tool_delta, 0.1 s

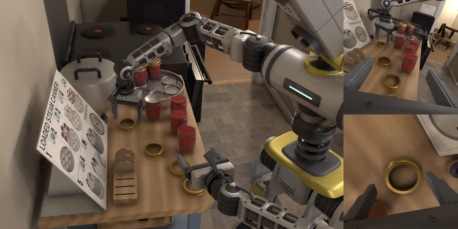R -163 849 1155, 0 100 0, -97 0 26, 88. L 78 713 789, -32 18 93, 94 0 33, 94. Base. Camera 891, 0 59 81, 100 -1 0

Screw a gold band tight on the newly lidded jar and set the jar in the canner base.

R501504518500500500501 L500500500 B500500500
